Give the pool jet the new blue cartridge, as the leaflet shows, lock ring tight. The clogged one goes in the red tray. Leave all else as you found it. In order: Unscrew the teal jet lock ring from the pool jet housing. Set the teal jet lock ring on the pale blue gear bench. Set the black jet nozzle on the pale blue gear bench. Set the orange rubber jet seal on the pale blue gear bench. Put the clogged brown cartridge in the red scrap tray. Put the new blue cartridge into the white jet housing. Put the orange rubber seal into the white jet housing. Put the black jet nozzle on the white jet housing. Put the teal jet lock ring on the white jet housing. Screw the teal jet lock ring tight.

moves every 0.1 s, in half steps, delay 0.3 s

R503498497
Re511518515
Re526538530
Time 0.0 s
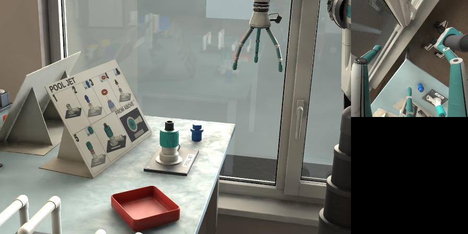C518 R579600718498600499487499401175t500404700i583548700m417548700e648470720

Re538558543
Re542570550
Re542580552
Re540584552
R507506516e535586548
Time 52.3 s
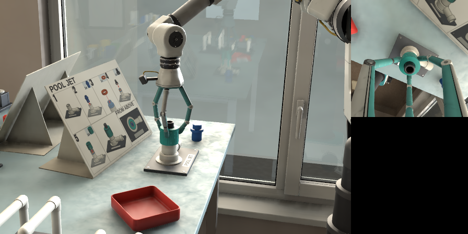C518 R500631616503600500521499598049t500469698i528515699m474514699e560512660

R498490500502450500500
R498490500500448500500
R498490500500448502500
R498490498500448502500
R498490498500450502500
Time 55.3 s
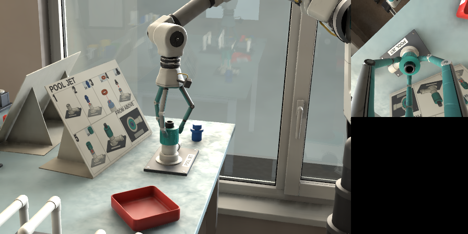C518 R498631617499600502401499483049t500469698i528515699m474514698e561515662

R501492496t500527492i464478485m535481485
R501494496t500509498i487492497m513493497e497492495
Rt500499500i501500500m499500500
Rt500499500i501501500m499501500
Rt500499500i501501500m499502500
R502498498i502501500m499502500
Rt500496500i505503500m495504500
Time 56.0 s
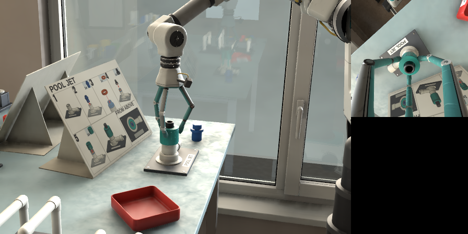C518 R497631617498600502402499482053t500466699i530515699m472514699e561513661

Rt500492500i506505500m493505500
Rt500492500i505504500
Rt500497500
Rt500500501m498501501
hold
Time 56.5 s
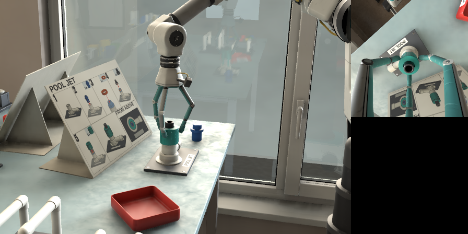C518 R497630617498600502402499482065t500461699i534519699m467519699e560513661

hold
R502498498502512500500
R502498498502526500500
R502496498500546500500
R502496498500564500500
R500496498500586500500
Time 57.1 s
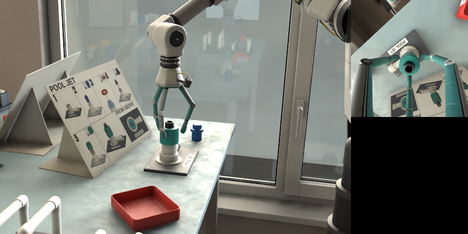C518 R497631617499600502401499485072t500457700i537521699m463521700e560513661

R500496498500604500500
R501496496500620500500e497488493
R503496497500630500500
R502498498500638500500
R502496498502640500500
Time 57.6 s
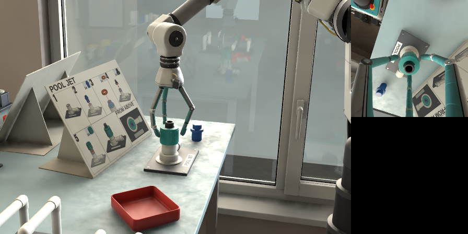C518 R498630617500600502407499536072t500457700i537521699m463521700e560511660

R502498498502642500500e495480487
R503498497502642500500
R500498498500642500500
R500498498500642500500
R500498498500642500500
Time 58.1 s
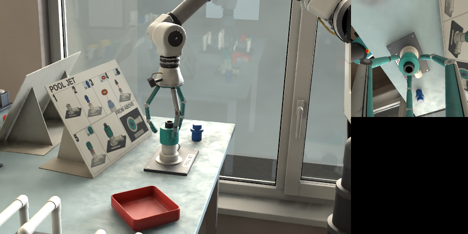C518 R499630616502600502484499599072t500457700i537521699m463521700e558506656

R500496498502642500500e496490491
R502496498502640500500
R502496498500640500500e503504505
R502498498500642500500e503504505
R502498498500642500500e504508509
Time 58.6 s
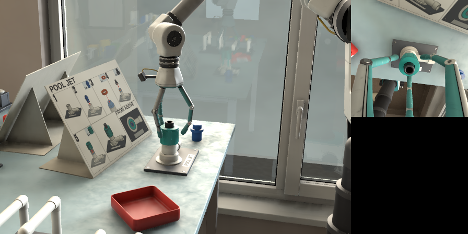C518 R499630615503600499565499576072t500457700i537521699m463521700e556502652

R502498498502642500500e501504504
R502498498502642500500e503506507
R502498498502642500500e500504502
R502498498500642500500e501506504
R502496498500642500500e502502502
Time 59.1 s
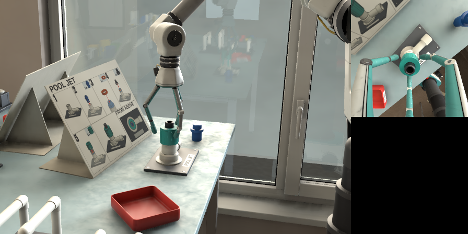C518 R498630615501600497598499480072t500457700i537521699m463521700e557501653

R503496497500642500500e503508507
R503496497500642500500e502502502
R501498496500640500500e501510506
R500498498500636500500e500504502
R501498496500628500500e501510506
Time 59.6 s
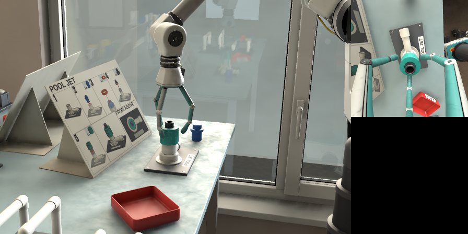C518 R497630615499600498547499412072t500457700i537521699m463521700e557501653

R502498498500612500500e501506504
R503498497500596500500
R502498498500576500500
R500496498500558500500
hold
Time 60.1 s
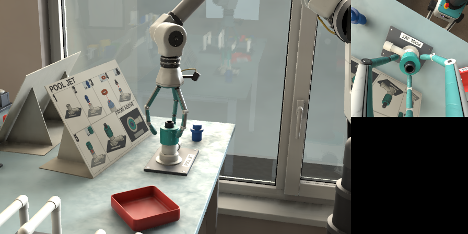C518 R497631616498600499463499407072t500457700i537521699m463521700e557501653

R502498498500518500500
hold
hold
hold
hold
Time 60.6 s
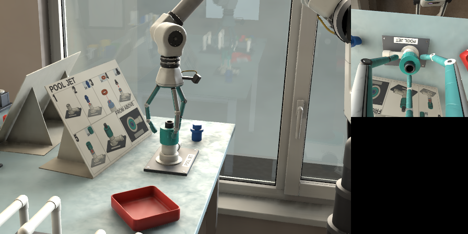C518 R497631617498600500435499424072t500457700i537521699m463521700e556500651

Rt500506500i495498501m505497500
Rt500511500i490495501m510495500
Rt500512500i490494500m511494500
Rt500502499i498499499m502499499
Rt500511497i485491496m513493496
Rt500526492i466480488m531482488
Rt500539486i451471477m546473478
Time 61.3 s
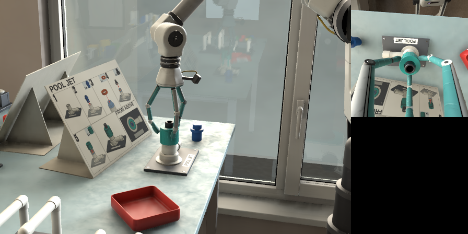C518 R497631617498600500435499424054t500467700i530518700m472516700e556500651

hold
Ri452471477
Rm545474479
Ri453470477
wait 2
R501494496502494500500e502510509
R501494496502490500500e502510509
R500494498502482500500
